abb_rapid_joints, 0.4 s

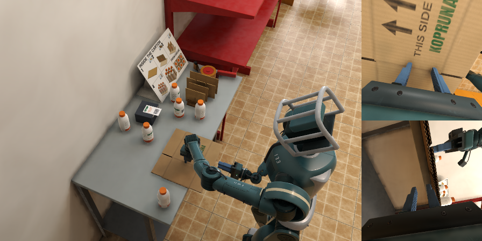R joints 1 26 -69 89 -88 -70 26, 381 -110 827, 100 -3 0, 0 0 100, 24. L joints 80 -3 -110 51 -85 69 -37, 528 -28 884, 0 0 -100, -100 3 0, 49. Torso joints 480. Base. Camera 194 862 2432, 25 -57 -78, -92 -39 -1
T_ROB_R: MoveAbsJ [1.5,25.6,-69.4,89.1,-88.2,-70.2,25.5], vmax, fine, tool0;
T_ROB_R: g_MoveTo 24.0;
T_ROB_L: MoveAbsJ [80.4,-3.3,-109.6,51.3,-85.5,69.3,-36.5], vmax, fine, tool0;
T_ROB_L: g_MoveTo 49.2;
Set_torso [480.2];
Set_base [0.0,0.0,0.0];

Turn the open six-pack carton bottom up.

T_ROB_R: MoveAbsJ [5.6,23.5,-67.4,85.6,-85.7,-66.5,25.6], vmax, fine, tool0;
Set_base [0.2,0.0,0.0];
